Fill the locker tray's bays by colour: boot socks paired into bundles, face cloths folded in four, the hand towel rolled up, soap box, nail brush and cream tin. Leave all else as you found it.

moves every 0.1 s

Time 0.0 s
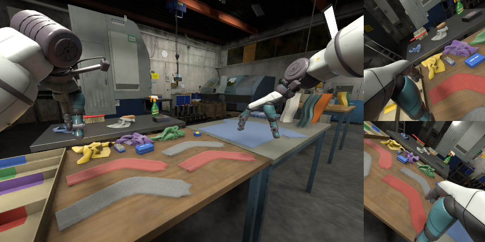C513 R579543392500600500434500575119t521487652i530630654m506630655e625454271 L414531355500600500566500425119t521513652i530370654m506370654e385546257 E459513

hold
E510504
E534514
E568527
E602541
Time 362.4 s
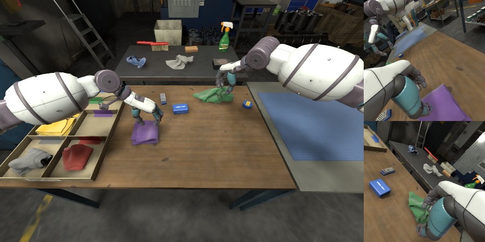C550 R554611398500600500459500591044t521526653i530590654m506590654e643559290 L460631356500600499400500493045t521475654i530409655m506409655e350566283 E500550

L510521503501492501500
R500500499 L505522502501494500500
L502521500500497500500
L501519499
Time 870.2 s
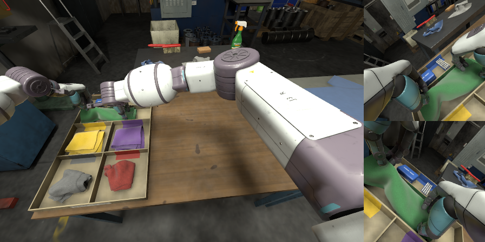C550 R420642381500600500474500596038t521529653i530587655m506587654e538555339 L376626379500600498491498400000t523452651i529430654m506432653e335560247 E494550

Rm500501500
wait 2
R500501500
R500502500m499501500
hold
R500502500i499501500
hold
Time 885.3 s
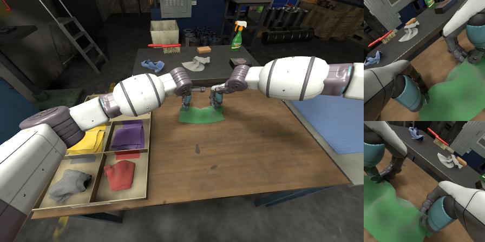C551 R549642398501599488474512596005t522547652i531572654m506573654e637544307 L505642394502599487492487401000t523452651i529430654m506432653e403585312 E494550

R498505518499500499500 L497504518499500500500
R499507516 L498505516
R499505516 L499504516
R500505513 L499504513
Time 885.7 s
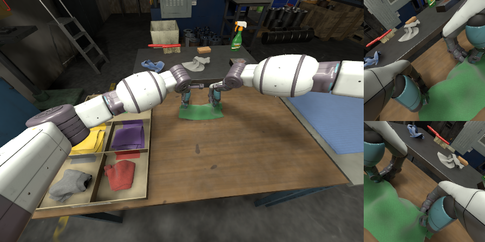C550 R548644404502599487474513596005t522547652i531572654m506573654e632545311 L505643400501599486492486401000t523452651i529430654m506432653e407585314 E494550

R499504510e493499506 L499504510
R499504506500500500500 L500502505
hold
hold
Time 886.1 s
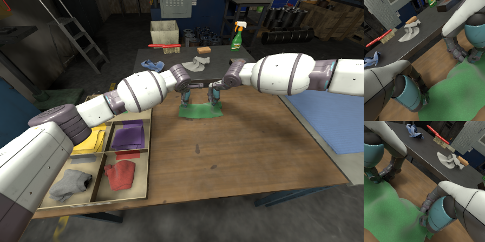C550 R548644406502599486474514595005t522547652i531572654m506573654e630545313 L505644402501599486492486401000t523452651i529430654m506432653e408585315 E494550

R501503500
hold
hold
R500501501
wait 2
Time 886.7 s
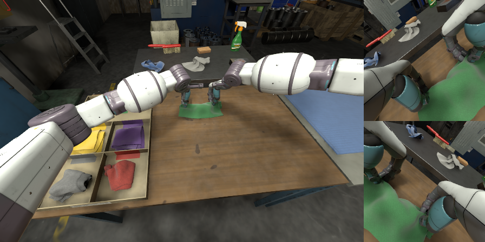C550 R548643406502599486474514596005t522547652i531572654m506573654e630544313 L505644402501599486492486401000t523452651i529430654m506432653e408585315 E494550

hold
R500501501 L500501501
hold
hold
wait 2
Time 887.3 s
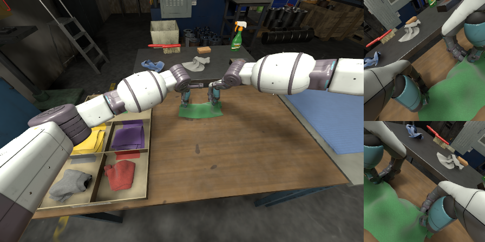C550 R548643406502599486474514596005t522547652i531572654m506573654e630544313 L504644402501599486492486401000t523452651i529430654m506432653e408585315 E494550

R501502499501500500500t502520492i499485494m500493497
R502503499t501519493i499486495
R502503499501500501500t501512496i499490497m500496499
R502503500502500501500t500502499i499497499m500499500
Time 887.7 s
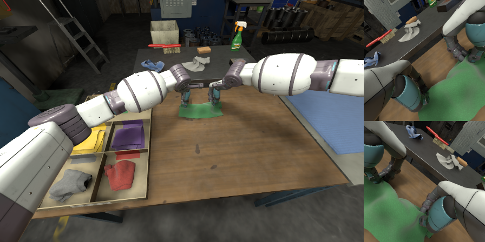C550 R548643406501599488474512596006t522546652i530573654m506573654e631545312 L505644402501599486492486401000t523452651i529430654m506432653e408585315 E494550

R502502500503500501500t499492501i499505500m500505500
R501502499503500500500t499495501i500502500m500502500
R501500498503500500500t499492501i500505500m500505500
R501497497503500501500t499494501
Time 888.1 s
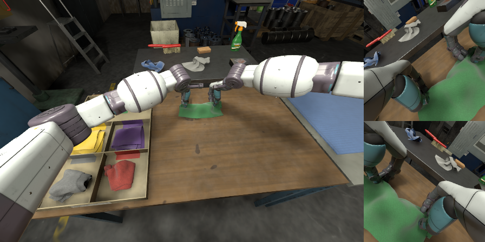C550 R548643406501600492474508596018t521539653i530578654m506578654e632545311 L505644402501599486492486401000t523452651i529430654m506432653e408585314 E494550

R501493496504500501500t499490500i500507500m500507500
R501490494504500501500t500494500i500504500m500504500
R500486493504500500500t500494500i500504500m500504500
R500483491504500500500t501499500
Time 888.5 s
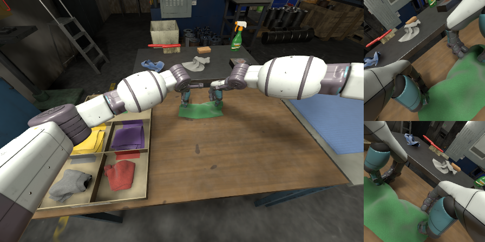C550 R548638404500600498474502596032t521531653i530583654m506584654e636545307 L504644402501599486492486401000t523452651i529430654m506432653e408585314 E494550

R499484492t501497500i500504500m500504500
R500488493502500500500t500497500i500505500m500504500
R500494497t500497500e503495497
Ri500502500
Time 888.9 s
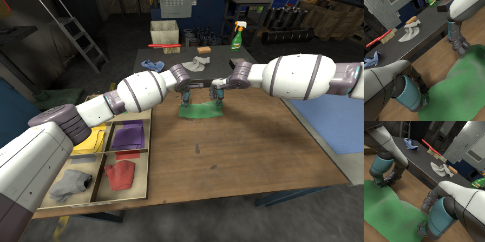C550 R548634402500600500474500596039t521528653i530588654m506588654e639544305 L504644402501599486492486401000t523452651i529430654m506432653e408585315 E494550

hold
R500501500
hold
hold
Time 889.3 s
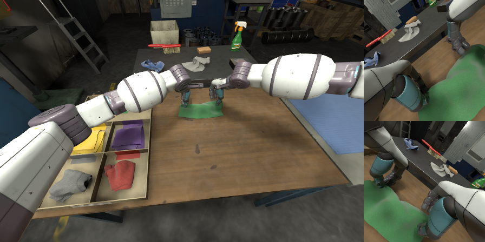C550 R548634402500600500474500596039t521528653i530588654m506588654e639543305 L504644402501599486492486401000t523452651i529430654m506432653e408585314 E494550

R501503494i500499500
R501505487t500501500m500499500
R502508479t500502500
R501509475t501506500i500497500
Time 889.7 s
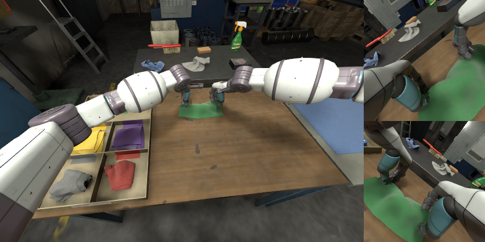C551 R549637396500600500474500596037t521529653i530587654m506587654e641544303 L505644402501599486492486401000t523452651i529430654m506432653e408585314 E494550

R502511479t501500500i499500500
R502512487t500504500i500497500m500498500e504502495
R501513494t499498500i500500501m500499500
R500512498i501500500
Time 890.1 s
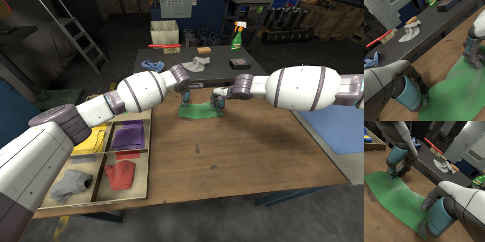C550 R549642391500600500474500596034t521531653i530586655m506586654e643546300 L504644402501599486492487401000t523452651i529430654m506432653e408585315 E494550

R500513498i500501500
R501511499t500499500
R501510499
R501509500
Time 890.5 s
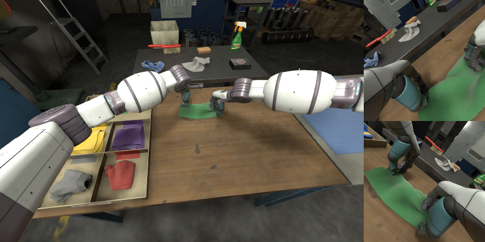C550 R549645391500600501474499596035t521530653i530586655m506586654e643548300 L504644402501599486492487401000t523452651i529430654m506432653e408585315 E494550

hold
R500504500499500500500m500501501
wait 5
R500504500i500501500
hold
Rm501500500
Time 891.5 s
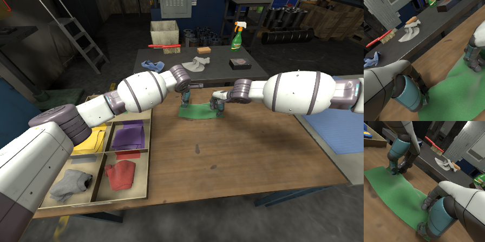C550 R549646391500600501474499596036t521530653i530586654m506586655e643549300 L504644402501599486492487401000t523452651i529430654m506432653e408585315 E494550

R500503500
hold
Rt500501500i500500501m500498500
Rt500502500i500499500m500499500
R500504500t501508499i500496499m500497499
Rt500499500i500499500m499500500
Rt500504500i500496500m500498500
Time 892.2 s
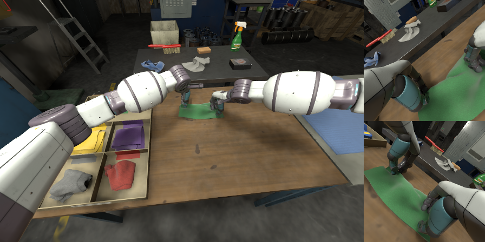C550 R549646391500600501474499596030t522533653i530583654m506584654e642549300 L505644402501599486492486401000t523452651i529430654m506432653e408585315 E494550

Rt500499501i500501501m500500501
Ri501500500
Rt500508498i500495499m500496499
Rt500502500i500499500m500498500
Rt500501500i500498500m500496500
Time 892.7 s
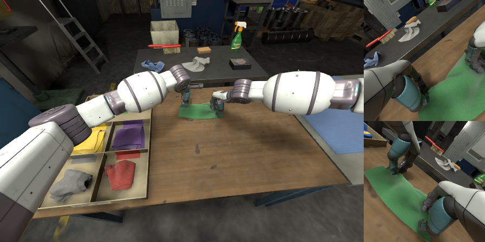C550 R549646391500600501474499596022t522538652i530580654m506582654e642549300 L504644402501599486492486401000t523452651i529430654m506432653e408585315 E494550

Rt500503500i500499500m500499500
Rt500499500i500500501
R500503500t500501500m500499500
R500504500t500498500
Rt500500501i500498499
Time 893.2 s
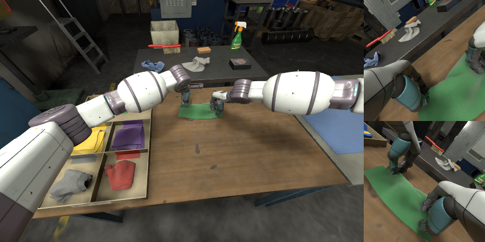C550 R549646391500600501474499596022t522537653i530579655m506580654e642549300 L504644402501599486492487401000t523452651i529430654m506432653e408585315 E494550

Rt500499500
Rt500507498i500494498m500498499
Rt501515496i500490498m500495499
R500503499t502520494i500487497m500493498
R500503499t502520493i500487496m500493498
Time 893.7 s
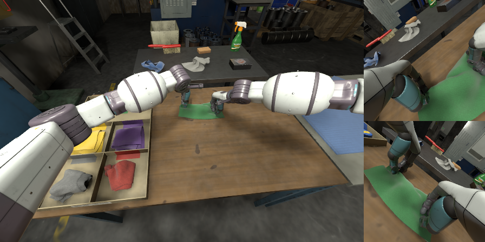C550 R549647391500600500474500596001t523551650i530569652m506575653e642549300 L504644402501599486492486401000t523452651i529430654m506432653e408585315 E494550

Rm500494498
R500500501500500500500t499487505i500507503m500502503 L500500500
Rt500493503i500502501m500503502
Rt501505499i499495499m500499500
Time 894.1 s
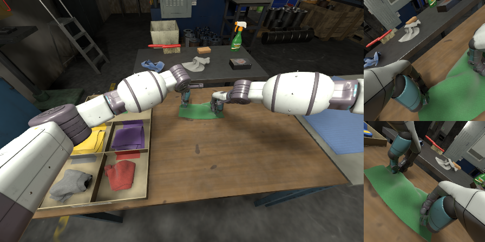C550 R549647391500600500474500596005t522547652i530571654m506573654e642549300 L504644402501599486492486401000t523452651i529430654m506432653e408585315 E494550

R500500500t502520493i499486495m500493497
Rt502517494
Rt499488503i500508502m500505502
hold
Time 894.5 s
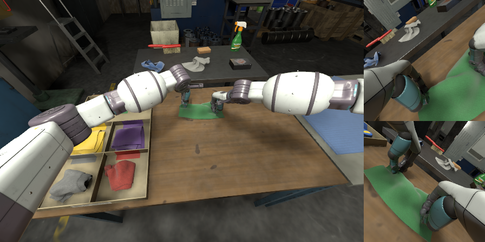C550 R549647391500600500474500596000t522553650i529568653m506569652e642549300 L504644402501599486492486401000t523452651i529430654m506432653e408585315 E494550

R500499500t500495503i501501502m500501503
R500496501
R499491502t500505500i500495500m500495500
R499487502t500505500i500494500m500494500
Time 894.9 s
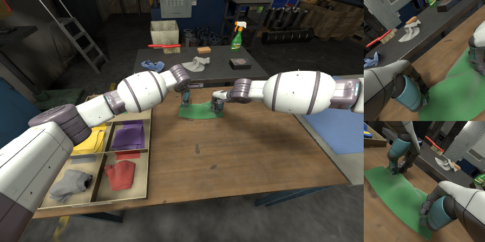C550 R549645391500600500474500596002t522547653i530569655m506570655e642549300 L504644402501599486492486401000t523452651i529430654m506432653e408585314 E494550

R498484502t500505500i500494500m500494500
R498484503i500493499m500495499
R498486503t500505500i500494499m500495500
R499490503t500506498i499494498m500498499
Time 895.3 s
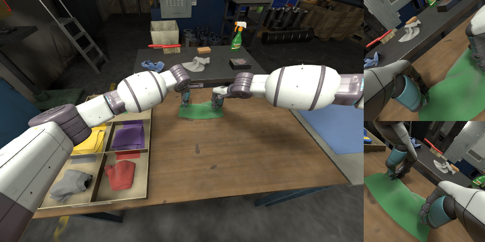C550 R548639392500600500474500596000t521550654i530565655m506563655e643546300 L504644402501599486492486401000t523452651i529430654m506432653e408585315 E494550

R499493502t500502499i499499499m500501500
hold
Rt501507498i500496498m500500499
Rt502516495i500489496m500496498
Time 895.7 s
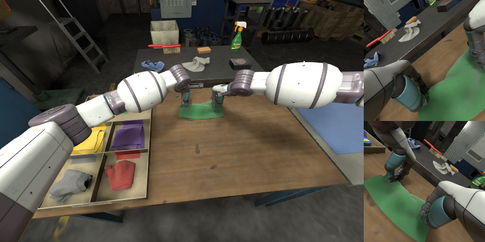C550 R548637392500600500474500596000t521551653i530565655m506564654e643546300 L504644402501599486492486401000t523452651i529430654m506432653e408585315 E494550

Rt502518493i500488495m500495497
Rt502514495i499489496m500496498
Rt502512496i499491496m500497499
Rt502514495i499489496
Rt502512496i499490496
Rt502511496i499491497m501498499
Rt502509497i499492497
Rt502510497
Rm500498499
Rt502511496i499491497
Rt502510497i499492497
Rt502509497i500493497m500499499
Rt502508497i500493497
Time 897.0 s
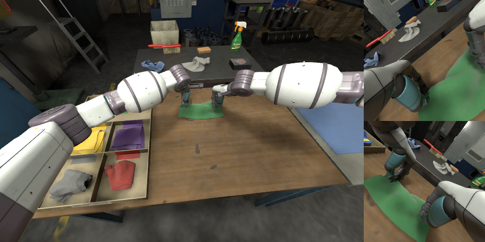C550 R548637392500600500474500596000t521553653i530565655m506563654e643546300 L504644402501599486492486401000t523452651i529430654m506432653e408585315 E494550

Rt502510496i500492497m500498499
Rt502515494i499489495m500496498
Rt503519493i499486495m500495498
Rt503520492i499485494m500495497
Rt503518493i499486494m501496498
Rt502512496i498490496m501498499
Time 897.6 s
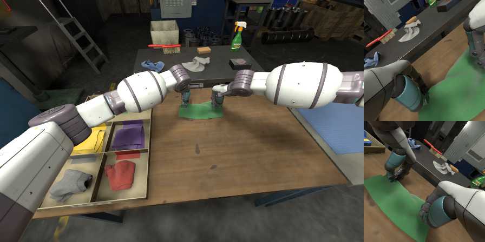C550 R548637392500600500474500596000t520554652i531564655m506562653e643546300 L504644402501599486492486401000t523452651i529430654m506432653e408585315 E494550

Rt503514495i498489496m501497499
Rt503515494
Rt502512496i500490496m500497499
Rt502511496i500491496m500498499
Rt502510497
R500501497501500500500t502505498i499496498m500502500
R500502493t501500499i499499499m500503500
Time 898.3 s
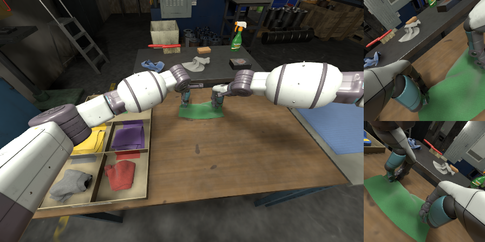C550 R548637392500600501474499596000t521553653i531565655m506563654e643546300 L504644402501599486492486401000t523452651i529430654m506432653e408585314 E494550

R501504489502500500500t501493501i500505500m500507501e505501494
R502505487503500500500t501496501i500501500m500503501e507502492
R501507488503500501500t501494501i500504500m500505501e507504492
R500508490503500501500t500497500m500502500
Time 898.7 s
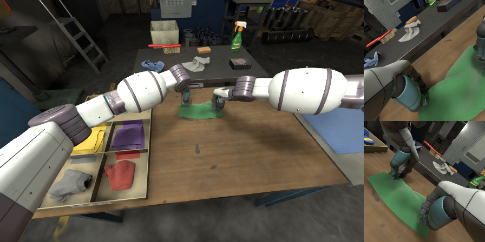C550 R549639387500600504474496596000t521548653i530568655m506568655e645547297 L504644402501599486492486401000t523452651i529430654m506432653e408585315 E494550

R501508494503500500500t500494500i500505500m500505500
R501509495502500500500t500492500i500508500m500507500
R501509497t500490500i500510500m500510500
R501509499501500500500t500499500i500501500m500501500
